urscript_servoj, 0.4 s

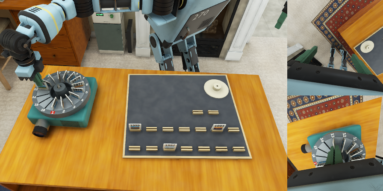R joints 107 122 -86 60 -87 91 -114, 23 -836 149, -1 0 -100, -79 61 1, 2. L joints 124 37 -75 113 108 -106 80, 407 145 284, 0 0 -100, 0 -100 0, 110. Torso joints 439. Base. Camera 736 -804 818, -50 34 -80, 56 83 0
servoj([1.8712, 2.1216, -1.4992, 1.0394, -1.5234, 1.5910, -1.9920]) # right
rq_move(251) # right
servoj([2.1682, 0.6443, -1.3045, 1.9807, 1.8802, -1.8524, 1.4034]) # left
rq_move(0) # left
set_torso([0.439])
set_base([0.000, 0.000, 0.0000])

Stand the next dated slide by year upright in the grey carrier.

servoj([1.8849, 2.1274, -1.5312, 1.0502, -1.5186, 1.5690, -1.9885]) # right
rq_move(255) # right
servoj([2.1683, 0.6450, -1.3042, 1.9815, 1.8805, -1.8523, 1.4037]) # left
